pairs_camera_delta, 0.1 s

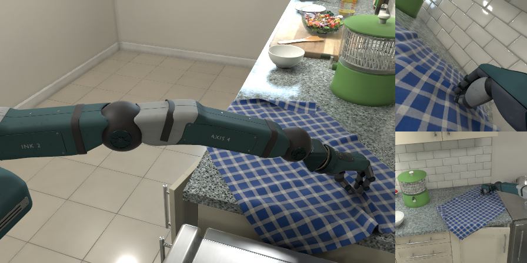R 380 136 883, 35 76 54, 93 -35 -12, 2, tips 13 38 124, 21 56 125, 4 55 125. Camera 1523, 1 -84 -55

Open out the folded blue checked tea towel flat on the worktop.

position x=+6 y=-13 z=+21 rotation rx=+0.5 ry=+0.7 rz=-3.7 grip=+3 thumb thumb_x=+2 thumb_y=-3 thumb_z=+1 middle middle_x=+0 middle_y=+0 middle_z=+0
